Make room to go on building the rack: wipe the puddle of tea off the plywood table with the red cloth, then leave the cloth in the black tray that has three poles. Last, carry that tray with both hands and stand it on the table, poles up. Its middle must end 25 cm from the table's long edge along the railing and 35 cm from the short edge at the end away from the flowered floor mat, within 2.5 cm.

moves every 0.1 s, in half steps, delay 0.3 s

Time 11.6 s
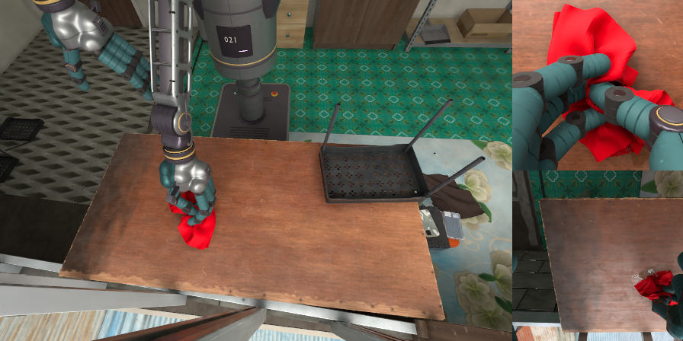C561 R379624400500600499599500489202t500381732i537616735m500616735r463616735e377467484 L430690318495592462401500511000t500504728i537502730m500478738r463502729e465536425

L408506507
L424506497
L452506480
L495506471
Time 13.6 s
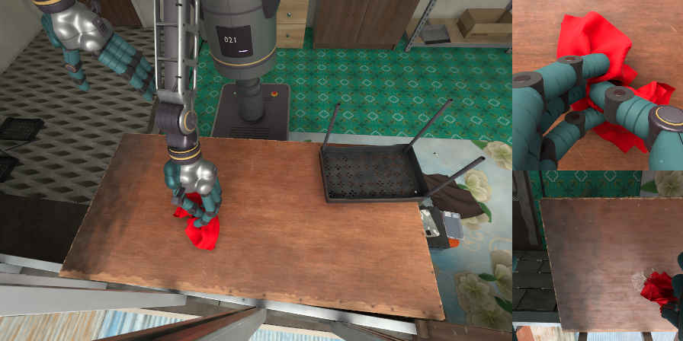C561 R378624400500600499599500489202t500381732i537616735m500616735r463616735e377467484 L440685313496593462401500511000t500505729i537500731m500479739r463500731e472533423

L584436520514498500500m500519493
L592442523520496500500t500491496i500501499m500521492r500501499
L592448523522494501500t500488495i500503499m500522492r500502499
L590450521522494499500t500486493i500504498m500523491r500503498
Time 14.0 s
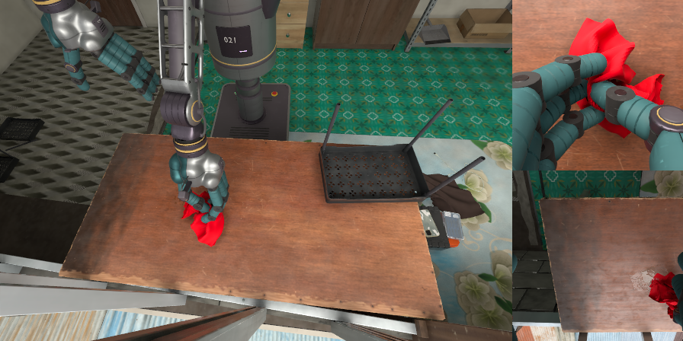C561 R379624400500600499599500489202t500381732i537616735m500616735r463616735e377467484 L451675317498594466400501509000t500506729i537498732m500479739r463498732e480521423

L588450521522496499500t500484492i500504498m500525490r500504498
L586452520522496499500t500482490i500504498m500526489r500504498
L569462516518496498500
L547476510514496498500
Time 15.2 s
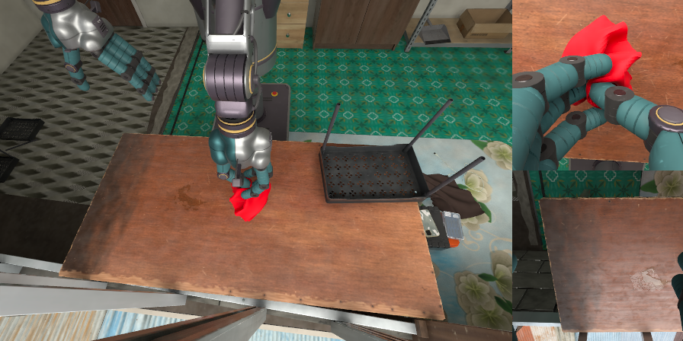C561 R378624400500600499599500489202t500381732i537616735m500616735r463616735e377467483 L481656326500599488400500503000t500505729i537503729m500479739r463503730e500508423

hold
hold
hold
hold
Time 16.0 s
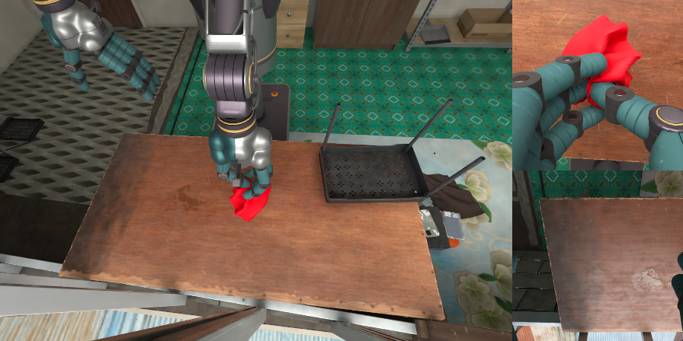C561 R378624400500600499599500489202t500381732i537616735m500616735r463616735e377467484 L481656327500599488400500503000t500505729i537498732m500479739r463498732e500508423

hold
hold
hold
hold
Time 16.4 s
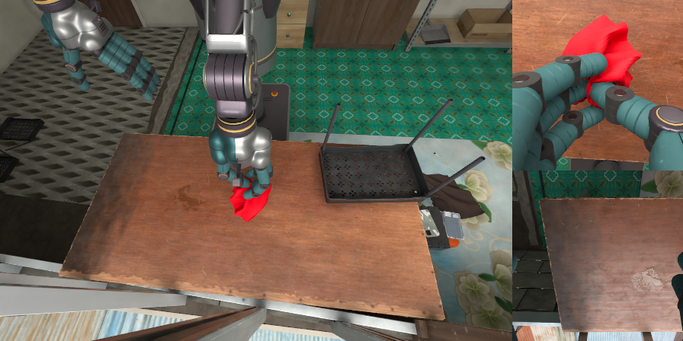C561 R378624400500600499599500489202t500381732i537616735m500616735r463616735e377467484 L481656327500599488400500503000t500505729i537498732m500479739r463498732e500508423

hold
hold
hold
hold
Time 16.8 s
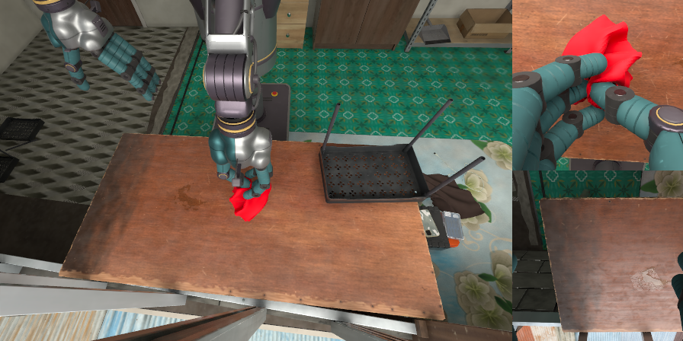C561 R378624400500600499599500489202t500381732i537616735m500616735r463616735e377467484 L481656327500599488400500503000t500505729i537498732m500479739r463498732e500508423

hold
hold
hold
hold
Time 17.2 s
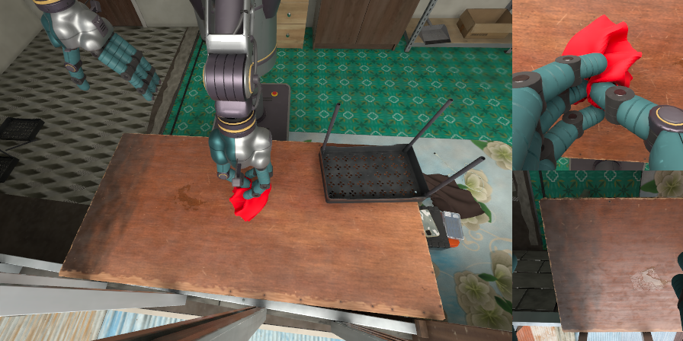C561 R378624400500600499599500489202t500381732i537616735m500616735r463616735e377467484 L481656327500599488400500503000t500505729i537498732m500479739r463498732e500508423

hold
hold
hold
hold
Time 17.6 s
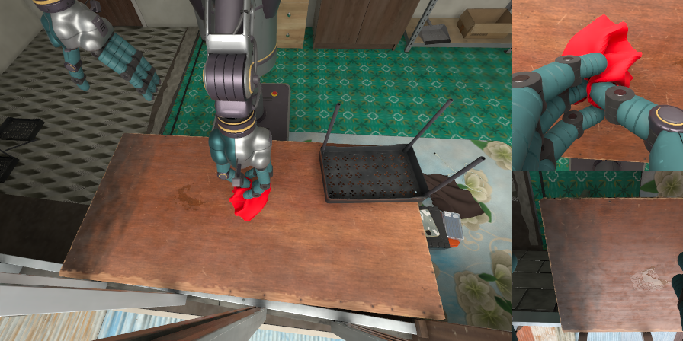C561 R378624400500600499599500489202t500381732i537616735m500616735r463616735e377467484 L481656327500599488400500503000t500505729i537498732m500479739r463498732e500508423

hold
hold
hold
hold
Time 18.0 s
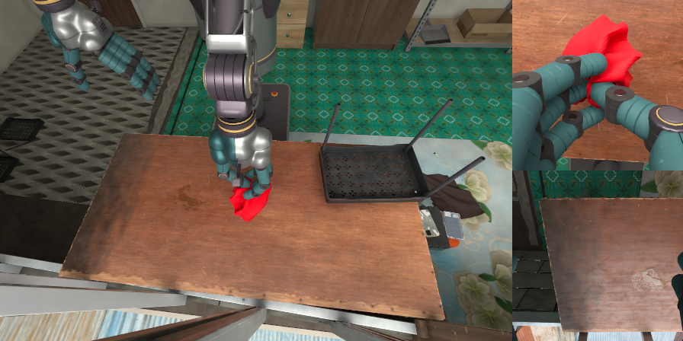C561 R378624400500600499599500489202t500381732i537616735m500616735r463616735e377467484 L481656327500599488400500503000t500505729i537498732m500479739r463498732e500508423

hold
hold
hold
hold
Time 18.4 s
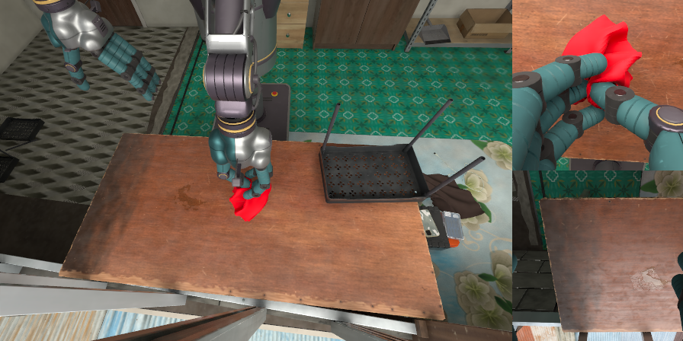C561 R378624400500600499599500489202t500381732i537616735m500616735r463616735e377467484 L481656327500599488400500503000t500505729i537498732m500479739r463498732e500508423

hold
hold
hold
hold
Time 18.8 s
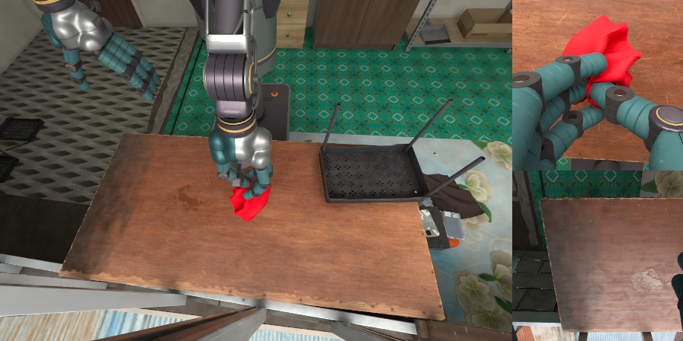C561 R378624400500600499599500489202t500381732i537616735m500616735r463616735e377467484 L481656327500599488400500503000t500505729i537498732m500479739r463498732e500508423

hold
hold
hold
hold
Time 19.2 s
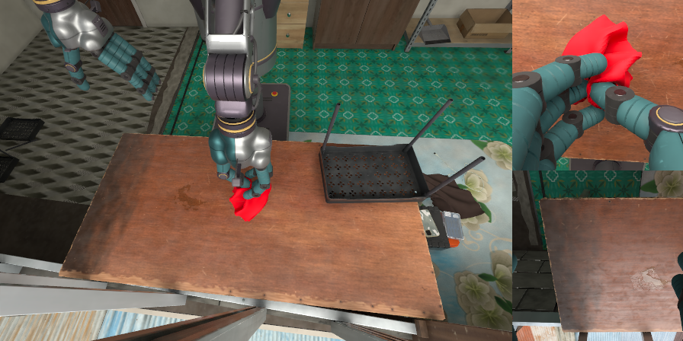C561 R378624400500600499599500489202t500381732i537616735m500616735r463616735e377467484 L481656327500599488400500503000t500505729i537498732m500479739r463498732e500508423

hold
hold
hold
hold
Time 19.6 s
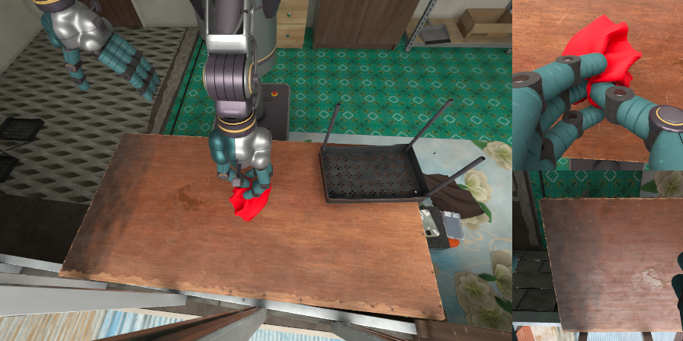C561 R378624400500600499599500489202t500381732i537616735m500616735r463616735e377467484 L481656327500599488400500503000t500505729i537498732m500479739r463498732e500508423

hold
hold
hold
hold
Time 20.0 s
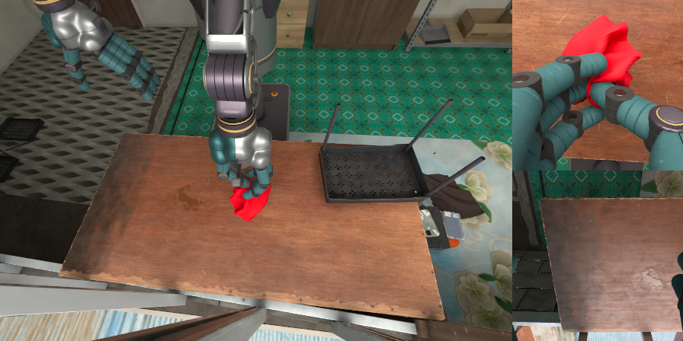C561 R378624400500600499599500489202t500381732i537616735m500616735r463616735e377467484 L481656327500599488400500503000t500505729i537498732m500479739r463498732e500508423

hold
hold
hold
hold
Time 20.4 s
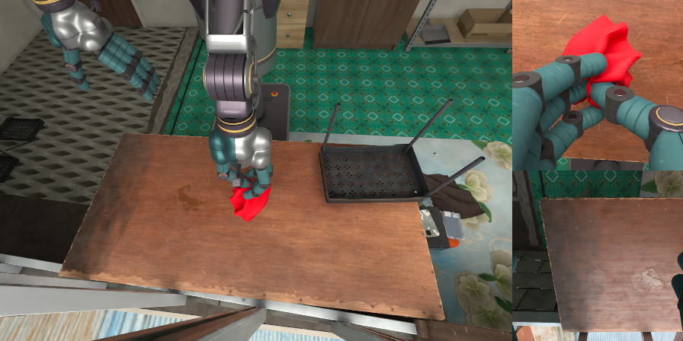C561 R378624400500600499599500489202t500381732i537616735m500616735r463616735e377467484 L481656327500599488400500503000t500505729i537498732m500479739r463498732e500508423

hold
hold
hold
L487518492498502502500e471494509
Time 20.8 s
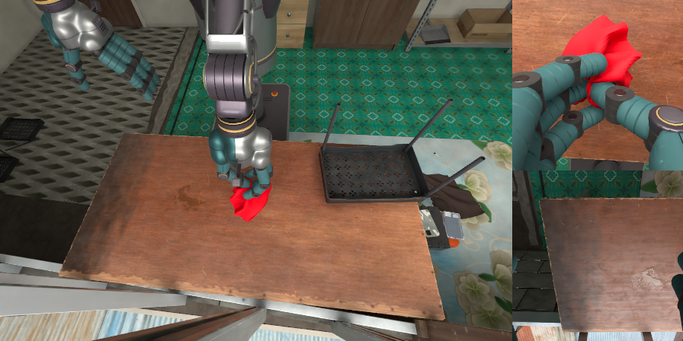C561 R378624400500600499599500489202t500381732i537616735m500616735r463616735e377467484 L481656327500599488400500503000t500505729i537498732m500479739r463498732e500508423

L471536486496502502500
L452558480494504501500t500493497m500520493r500501500
L435572474490506501500t500491496i500501499m500521492r500502499
L427578473488506501500t500489495i500503499m500522492r500503499
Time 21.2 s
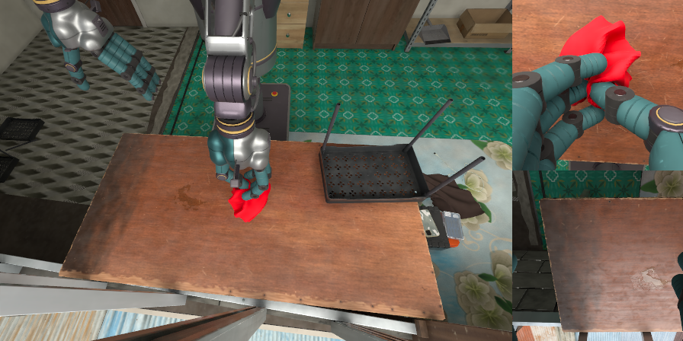C561 R379624400500600499599500489202t500381732i537616735m500616735r463616735e377467484 L478659326499599487400500504000t500505729i537498732m500479739r463498732e500510422

L427580473486506502500t500486493i500504498m500524490r500504498
L430574475486506502500t500484492i500504498m500525490r500504498
L436570480488504503500t500482490i500504498m500527489r500504498
L439558487
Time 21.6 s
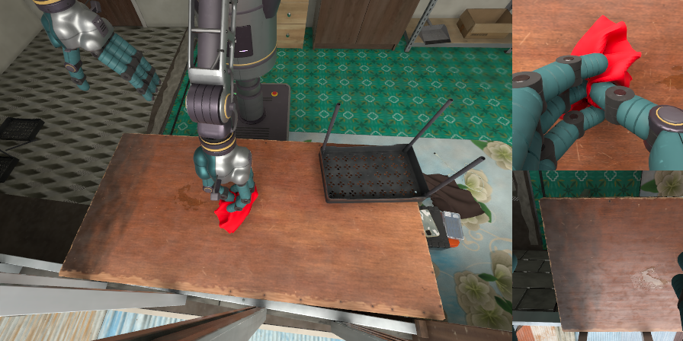C561 R378624400500600499599500489202t500381732i537616735m500616735r463616735e377467484 L466673321499598481400500508000t500505729i537500731m500479739r463500731e493520419

L444550493494502501500
L446542497
L447538502
L447524504
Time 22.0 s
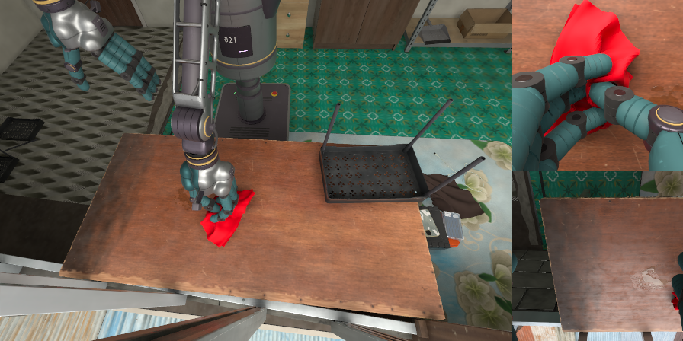C561 R378624400500600499599500489202t500381732i537616735m500616735r463616735e377467484 L451687317498597476401500510000t500504729i537504729m500479739r463504729e481535418

L445512507t500484492i500499500m500526490
L446514512m500527490
L444512511t500483491i500501500
L446512510i500501500
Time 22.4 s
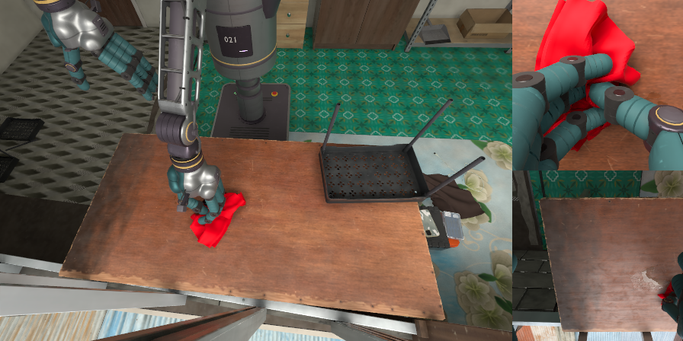C561 R378624400500600499599500489202t500381732i537616735m500616735r463616735e377467484 L439691318498597474401501510000t500504729i537504729m500478739r463504729e474540420

L444512511
L446512512
L446512514
L448512516
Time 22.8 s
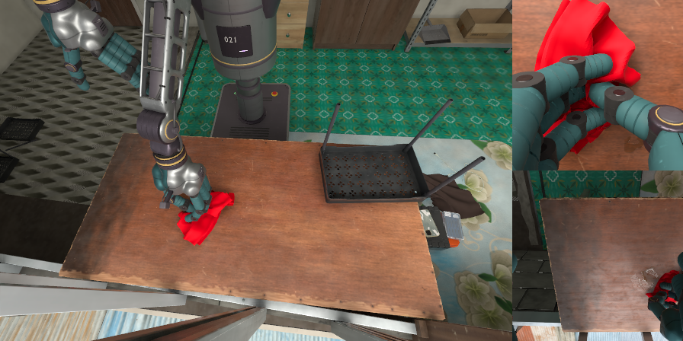C561 R378624400500600499599500489202t500381732i537616735m500616735r463616735e377467484 L429691320498597474401501511000t500504729i537505729m500478739r463504729e468542422

L449512518
L449512520
L449512520
L449512522
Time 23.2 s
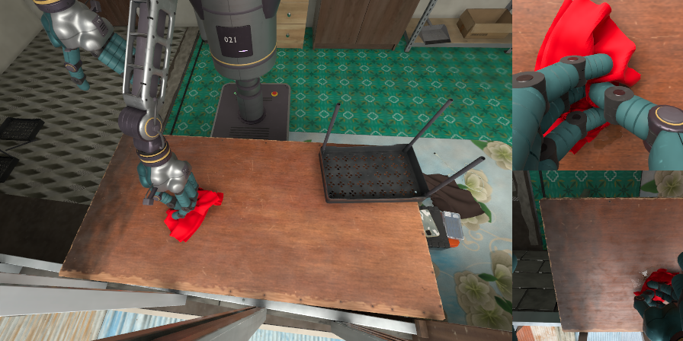C561 R378624400500600499599500489202t500381732i537616735m500616735r463616735e377467484 L416691323498597474401501511000t500504729i537505729m500478739r463504729e460545426

L451512522
L451512522
L453512523
L464512518
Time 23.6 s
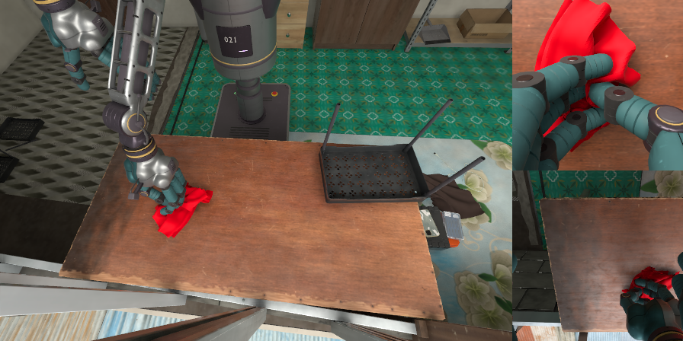C561 R378624400500600499599500489202t500381732i537616735m500616735r463616735e377467484 L405691328498597474401501511000t500504729i537505729m500478739r463504729e454547430

L474512513
L487512507
hold
hold
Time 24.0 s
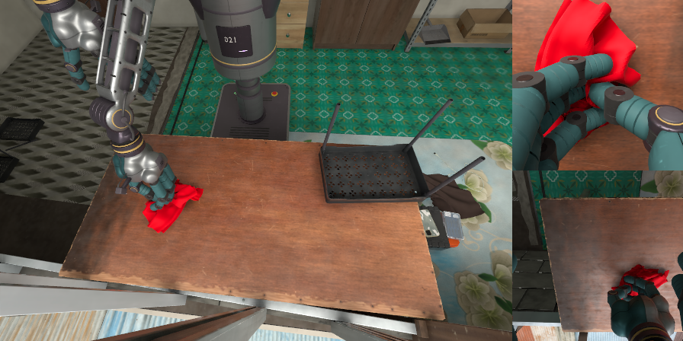C561 R378624400500600499599500489202t500381732i537616735m500616735r463616735e377467484 L397691331498597474401501511000t500504729i537505729m500478739r463504729e449549433

hold
hold
hold
hold
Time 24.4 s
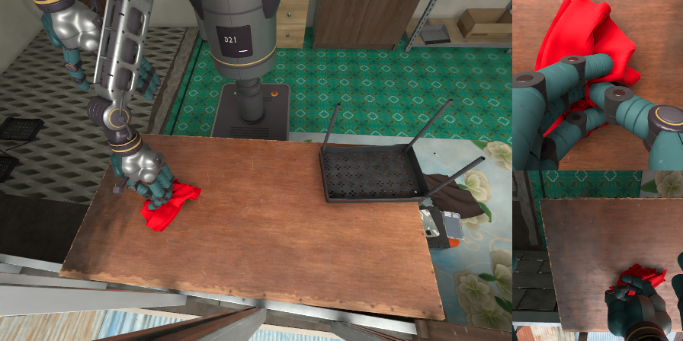C561 R378624400500600499599500489202t500381732i537616735m500616735r463616735e377467484 L396691331498597474401501511000t500504729i537505729m500478739r463504729e449549433

hold
hold
hold
hold
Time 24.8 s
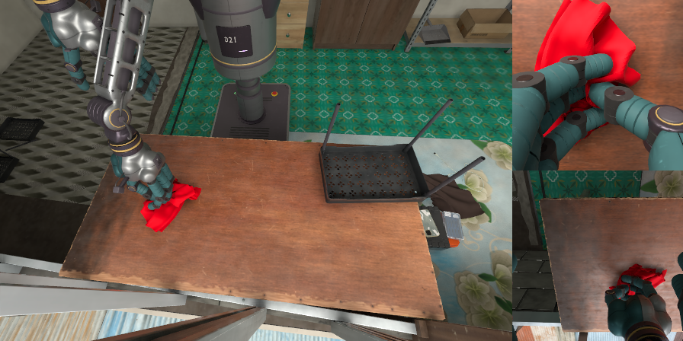C561 R378624400500600499599500489202t500381732i537616735m500616735r463616735e377467484 L396691331498597474401501511000t500504729i537505729m500478739r463504729e449549433

hold
hold
hold
hold
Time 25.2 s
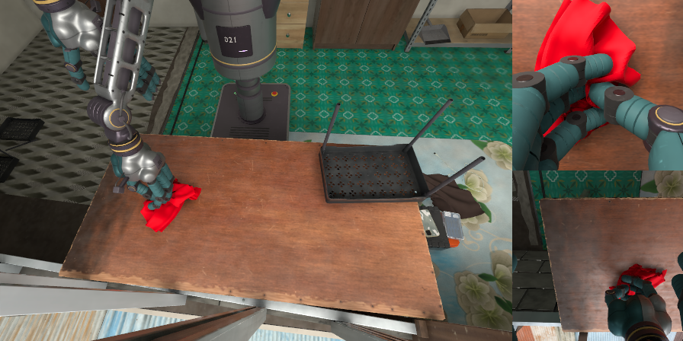C561 R378624400500600499599500489202t500381732i537616735m500616735r463616735e377467484 L396691331498597474401501511000t500504729i537505729m500478739r463504729e449549433

L504512500502500502500
hold
hold
L509512509
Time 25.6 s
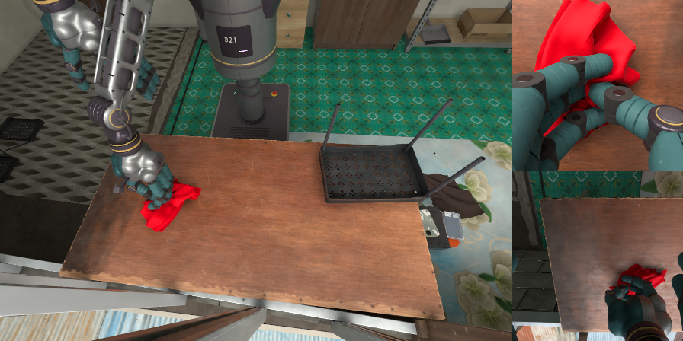C561 R378624400500600499599500489202t500381732i537616735m500616735r463616735e377467484 L396691331498597474401501511000t500504729i537505729m500478739r463504729e449549433

L516512516
L527512523
L542510523
L552510516
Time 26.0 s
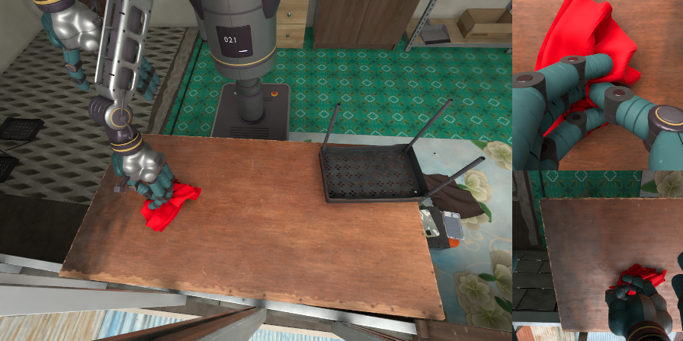C561 R378624400500600499599500489202t500381732i537616735m500616735r463616735e377467484 L397691333497596474401500511000t500504729i537505729m500478739r463504729e449546434

L560510505
L563510500
L563510498
L565510496
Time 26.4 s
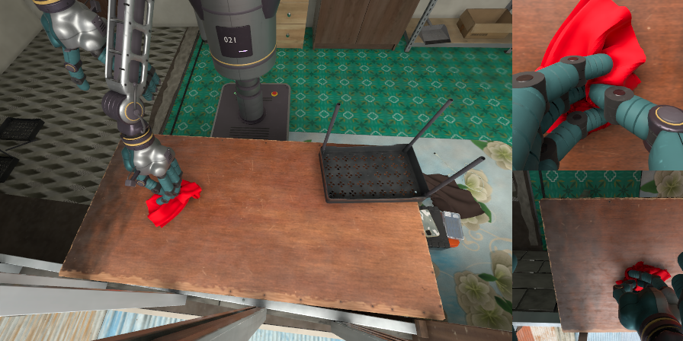C561 R378624400500600499599500489202t500381732i537616735m500616735r463616735e377467484 L404691336497596473401500511000t500504729i537505729m500478739r463505729e451539434

L565510492
L566510490e508490499
L568510488
L568510488
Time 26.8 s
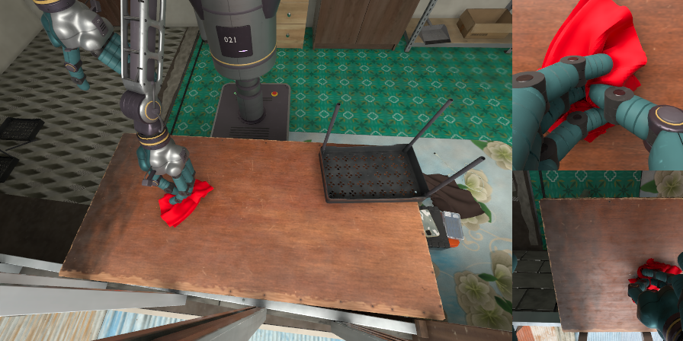C561 R378624400500600499599500489202t500381732i537616735m500616735r463616735e377467484 L417691336496596474401499511000t500504729i537505729m500478739r463505729e458533430

L568510490
L566510488
L568506488
L572494491
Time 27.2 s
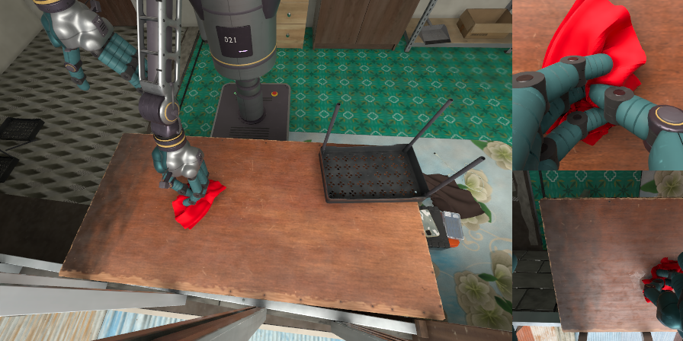C561 R378624400500600499599500489202t500381732i537616735m500616735r463616735e377467484 L430691334497596474401500511000t500504729i537505729m500478739r463505729e466530426

L573476493
L575452495504498500500t500485492i500499501m500526490r500499501
R504502498 L578438501t500483491i500500501m500528489
L584434502508496499500i500501500r500501500
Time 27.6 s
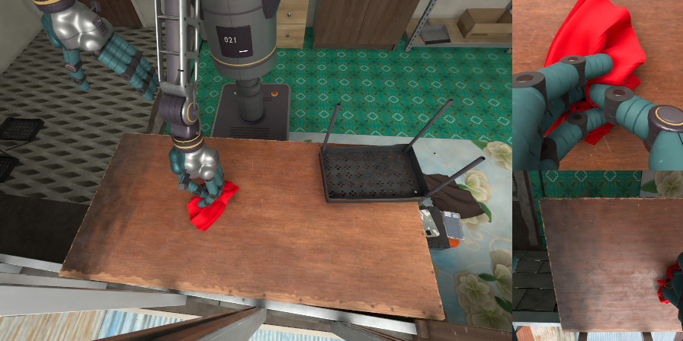C561 R378624400500600499599500489202t500381732i537616735m500616735r463616735e377467484 L444688332497596474401500511000t500504729i537505729m500478739r463505729e476525424

L586436502512496497500
L588438503514496498500
L588440503514494500500t500482491
L588440503514494500500
